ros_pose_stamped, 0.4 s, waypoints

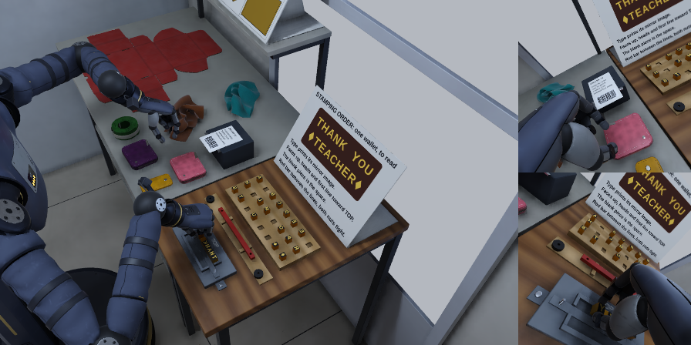R 479 -202 51, 4 0 -100, 99 13 4, 4, tips 15 33 124, 17 58 125, 7 45 63, -10 42 56, -22 42 51. L 483 92 143, 3 -24 -97, -99 -13 0, 11, tips 15 -28 124, 15 -65 125, 6 -44 74, -10 -40 66, -22 -39 59. Camera 346 -934 1061, 26 63 -73, 92 -38 0
right_pose: {position: {x: 0.4788, y: -0.2023, z: 0.0505}, orientation: {x: 0.660, y: 0.751, z: 0.014, w: 0.014}}
right_gripper: {position: 0.0035}
right_thumb: {thumb_x: 0.0151, thumb_y: 0.0328, thumb_z: 0.1238}
right_index: {index_x: 0.0168, index_y: 0.0577, index_z: 0.1251}
right_middle: {middle_x: 0.0067, middle_y: 0.0448, middle_z: 0.0630}
right_ring: {ring_x: -0.0103, ring_y: 0.0418, ring_z: 0.0563}
right_little: {little_x: -0.0219, little_y: 0.0419, little_z: 0.0509}
left_pose: {position: {x: 0.4830, y: 0.0920, z: 0.1425}, orientation: {x: 0.746, y: -0.655, z: 0.091, w: 0.079}}
left_gripper: {position: 0.0110}
left_thumb: {thumb_x: 0.0147, thumb_y: -0.0283, thumb_z: 0.1243}
left_index: {index_x: 0.0153, index_y: -0.0648, index_z: 0.1250}
left_middle: {middle_x: 0.0062, middle_y: -0.0437, middle_z: 0.0744}
left_ring: {ring_x: -0.0099, ring_y: -0.0403, ring_z: 0.0660}
left_little: {little_x: -0.0216, little_y: -0.0390, little_z: 0.0595}

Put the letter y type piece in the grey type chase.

right_pose: {position: {x: 0.4795, y: -0.2050, z: 0.0447}, orientation: {x: 0.671, y: 0.741, z: 0.009, w: 0.013}}
right_gripper: {position: 0.0000}
right_thumb: {thumb_x: 0.0162, thumb_y: 0.0440, thumb_z: 0.1202}
right_index: {index_x: 0.0182, index_y: 0.0470, index_z: 0.1212}
right_middle: {middle_x: 0.0067, middle_y: 0.0449, middle_z: 0.0630}
right_ring: {ring_x: -0.0102, ring_y: 0.0437, ring_z: 0.0554}
right_little: {little_x: -0.0212, little_y: 0.0411, little_z: 0.0513}
left_pose: {position: {x: 0.4830, y: 0.0917, z: 0.1426}, orientation: {x: 0.746, y: -0.655, z: 0.091, w: 0.079}}
left_gripper: {position: 0.0112}
left_thumb: {thumb_x: 0.0148, thumb_y: -0.0281, thumb_z: 0.1243}
left_index: {index_x: 0.0151, index_y: -0.0653, index_z: 0.1251}
left_middle: {middle_x: 0.0061, middle_y: -0.0436, middle_z: 0.0744}
left_ring: {ring_x: -0.0099, ring_y: -0.0404, ring_z: 0.0660}
left_little: {little_x: -0.0214, little_y: -0.0390, little_z: 0.0595}
